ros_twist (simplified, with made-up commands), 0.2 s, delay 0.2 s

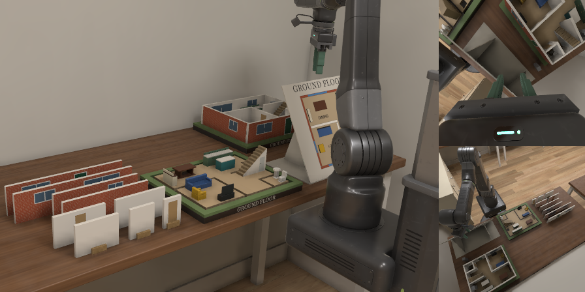R 456 -290 1088, -1 1 -100, 79 -61 -1, 36. Base. Camera -667 1121 1460, 70 -63 -35, -65 -76 6

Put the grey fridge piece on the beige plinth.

twist: {linear: {x: 0.080, y: -0.183, z: -0.183}, angular: {x: -0.01, y: 0.02, z: 0.54}}
gripper: {position: 0.036}
cmd_vel: {linear: {x: 0.000, y: 0.000}, angular: {z: 0.00}}
